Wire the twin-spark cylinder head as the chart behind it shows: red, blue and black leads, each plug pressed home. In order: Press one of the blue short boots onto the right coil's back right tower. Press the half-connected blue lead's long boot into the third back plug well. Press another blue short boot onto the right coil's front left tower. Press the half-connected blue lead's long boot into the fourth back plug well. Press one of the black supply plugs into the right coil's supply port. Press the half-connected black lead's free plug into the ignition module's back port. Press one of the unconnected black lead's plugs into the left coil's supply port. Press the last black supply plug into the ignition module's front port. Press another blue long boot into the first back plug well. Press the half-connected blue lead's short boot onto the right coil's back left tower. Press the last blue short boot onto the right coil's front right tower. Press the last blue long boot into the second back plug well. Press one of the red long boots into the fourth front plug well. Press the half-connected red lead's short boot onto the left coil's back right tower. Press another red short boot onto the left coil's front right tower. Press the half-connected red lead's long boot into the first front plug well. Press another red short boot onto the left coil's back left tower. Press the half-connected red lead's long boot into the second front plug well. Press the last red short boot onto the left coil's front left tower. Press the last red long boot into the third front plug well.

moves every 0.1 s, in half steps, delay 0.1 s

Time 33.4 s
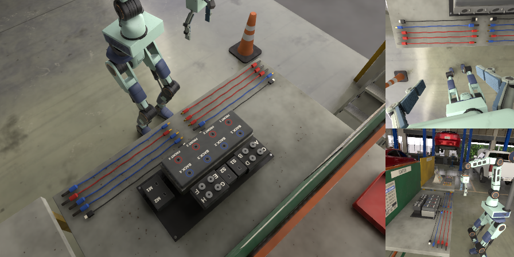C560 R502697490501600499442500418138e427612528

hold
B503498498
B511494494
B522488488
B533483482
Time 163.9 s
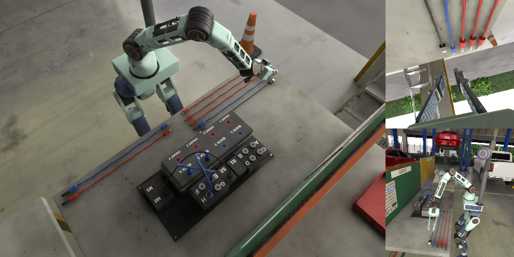C560 R606758489559560554433499574027e506651438

R513552506
R506540501
R503530501
R500514500
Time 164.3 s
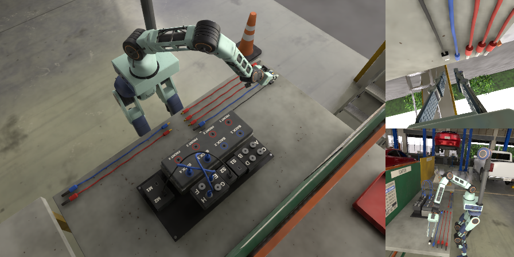C560 R609769491561558554434499575027e512662437

R500504500
hold
hold
R500506500499500498500
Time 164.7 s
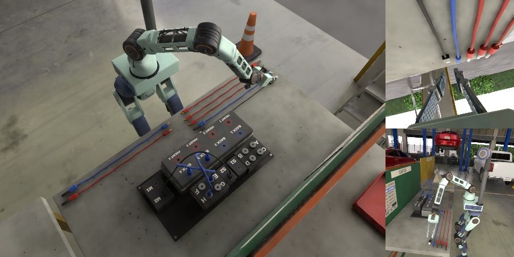C560 R609772491561558554435499576027e513663437

R500514500499502498500
R498522501
R498526501
R500528500
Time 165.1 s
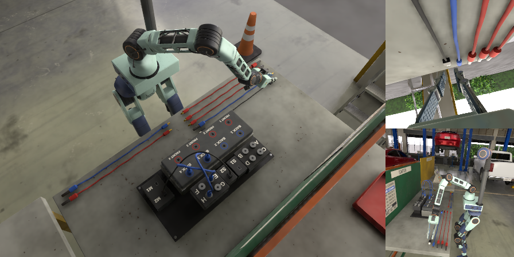C560 R609775491562558553435500576027e513665437

R499530498500502500500
R499526498
R500522500
R500516500
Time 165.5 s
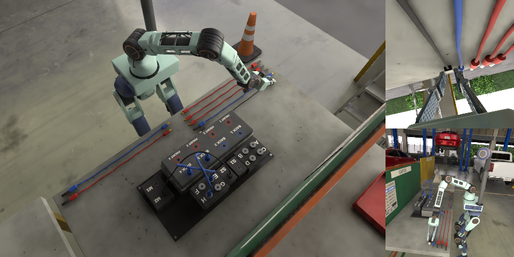C560 R609781491562558552436500577027e515670437

R500510500
hold
R500502500
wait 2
R500500500500500500483
hold
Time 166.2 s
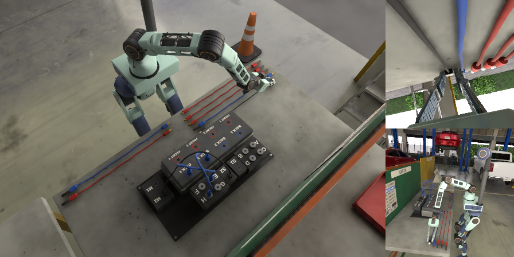C560 R609783491562558552436500577027e516671437

hold
hold
hold
hold
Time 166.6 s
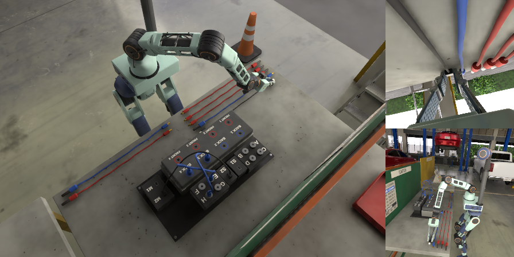C560 R609783491562558552436500577021e516671437

hold
hold
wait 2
R497488499
R496476498498500501500
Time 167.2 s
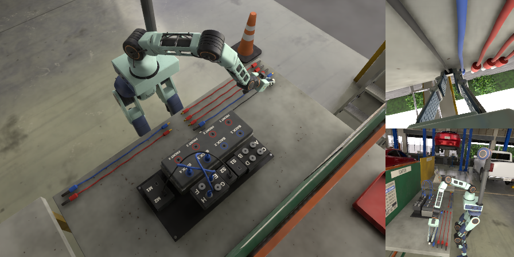C560 R609783491562558552436500577021e516671437

R494462494497500502500
R490450492496500505500
R486438490494500506500
R483430487495500508500
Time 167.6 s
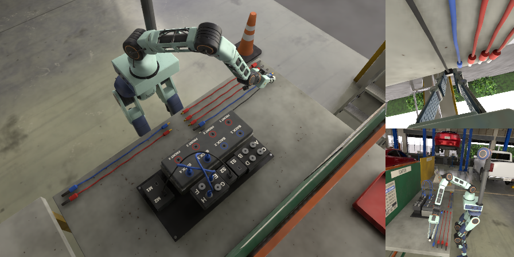C560 R607774490561561550436501577021e513664437

R478426483495500508500
R475428478494498509500
R472432478494498509500
R470436474494500509500
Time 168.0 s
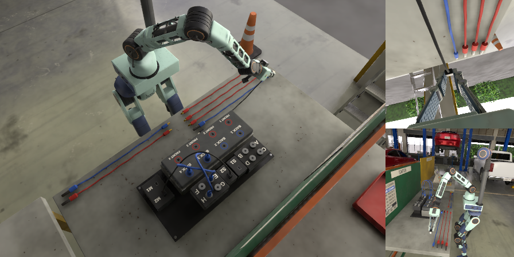C560 R603758486558566548436501577021e504649438

R467438473494500509500
R465438470492498510500
R464438468490498511500
R460440466491498513500
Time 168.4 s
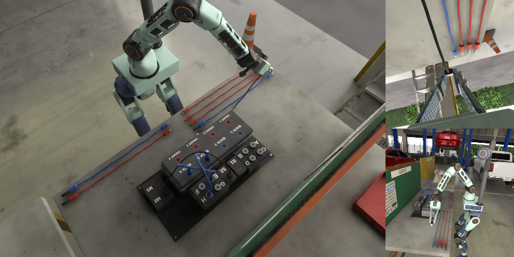C560 R596746480554571545436501577021e494635446

R459442464493500511500
R460444462492500510500
R460446462490498511500
R460448462490498514500
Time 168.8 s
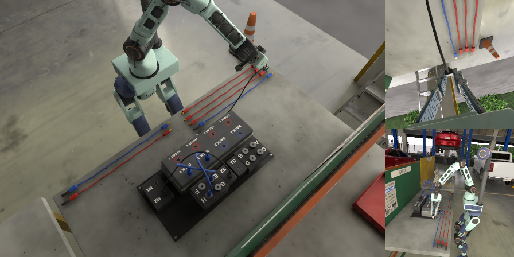C560 R587733473549578540436501577021e483625454

R460452459490500514500
R459454457490500514500
R459454453490498514500
R458454448488498515500
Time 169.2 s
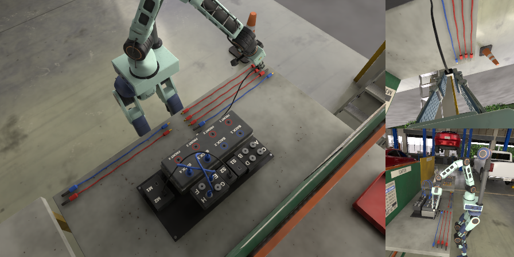C560 R577721463540585533436501576021e474619459

R460458447489498516500
R461460449487500517500
R466462446486500516500
R468462442485500517500
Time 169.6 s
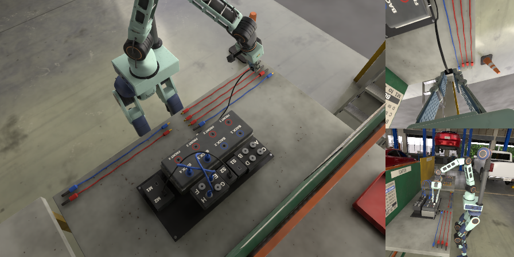C560 R568713451530592525435501576021e468617460

R470468441486498518500
R472472437486498518500
R476478435486500518500
R478480434484500519500
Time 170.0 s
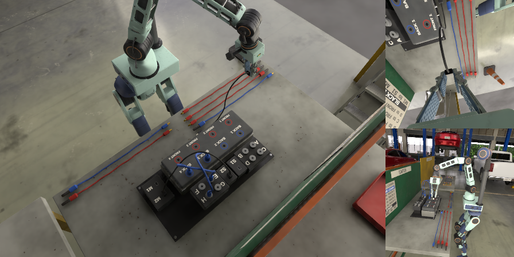C560 R562707440520597516435500576021e467616460

R481486432482500521500
R486490429482500521500
R491496428483500518500
R493502429483500518500
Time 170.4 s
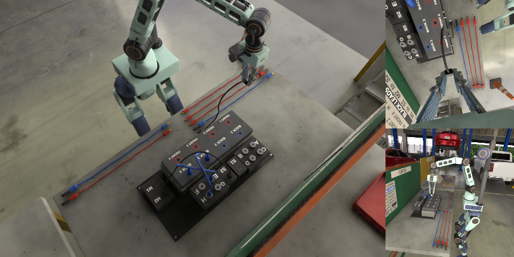C560 R557704423503600503435500576021e473619458

R494506426484500519500
R497510424484500519500
R500516425483500518500
R499520427485500517500
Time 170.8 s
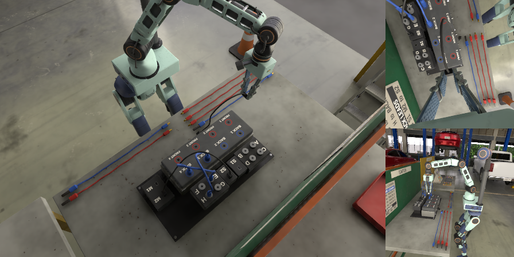C560 R556706406489599491435499576021e483625454

R504524427485500517500
R508528426483500515500
R509530428483500515500
R509530428485500514500
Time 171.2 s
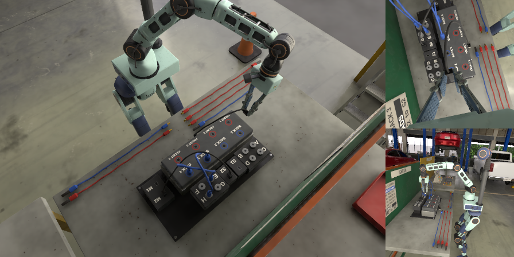C560 R557712390477595481435499576021e495634449

R508536429487500513500
R507542432487498513500
R505546436487498513500
R503548437489500512500
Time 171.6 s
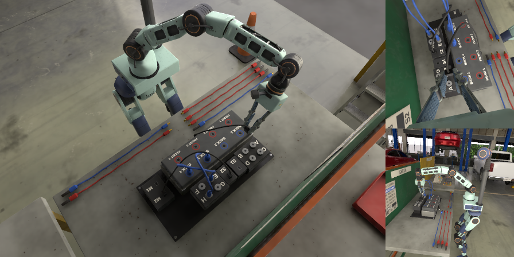C560 R558720375467590472435499576021e505647442

R502552442489500509500
R500554448489500509500
R498556452491498508500
R496560453493498507500
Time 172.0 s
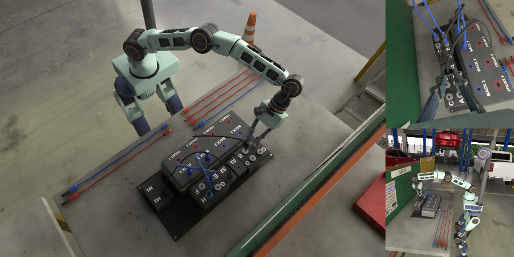C560 R558732362459585466435500576021e511662436

R493556459493500504500
R493552466495500503500
R493546478497500502500
R493540485
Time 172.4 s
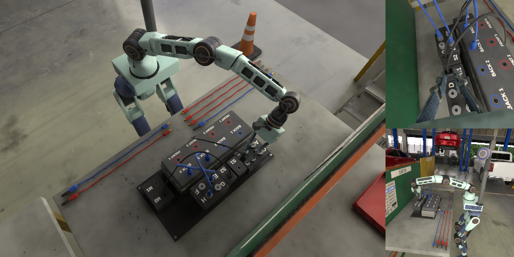C560 R556743354456582463435500576021e514673431

R494530490
R493522493
hold
R500502500
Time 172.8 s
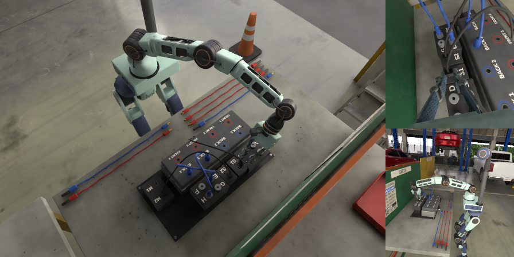C560 R554750352456581462435500576021e514675430

hold
hold
hold
R500502500499500503500
R500504500499502503500
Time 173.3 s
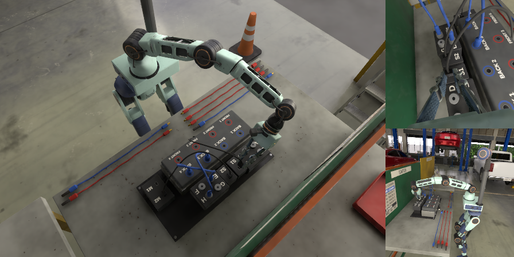C560 R555750352456581462435501576021e514675430

R499506498499504503500
R499508498
R499508498
R500506500
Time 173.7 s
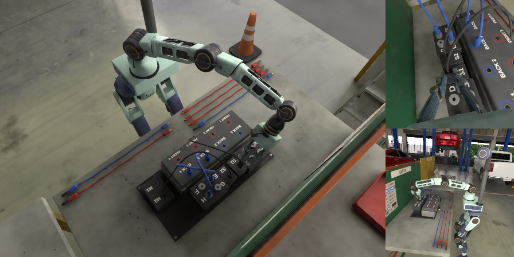C560 R555751351454580462437500577021e515679429

R500508500
R500510500
R498510501
R498510501
